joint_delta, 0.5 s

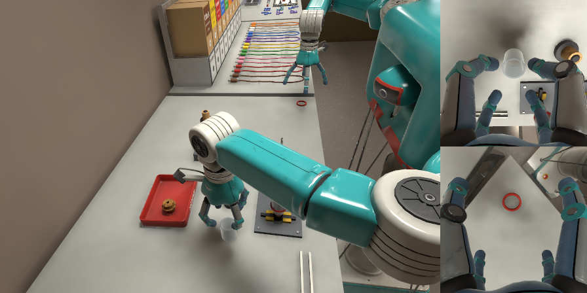R joints 67 78 -61 140 92 -87 -11, 307 -270 95, 0 0 -100, 4 100 0, 126, tips 0 -73 123, 72 0 123, 0 72 123, -72 0 123. L joints 71 63 -64 86 -91 90 -11, 519 341 82, 0 0 -100, 66 -75 0, 52, tips 0 32 123, 33 0 124, 0 -32 123, -33 0 123. Torso joints 454. Base. Camera 425 689 564, 19 -76 -63, -98 -16 -10

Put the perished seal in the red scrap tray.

L578509531530554589549501t500500500i500500500m500500500r501500500 B500500500
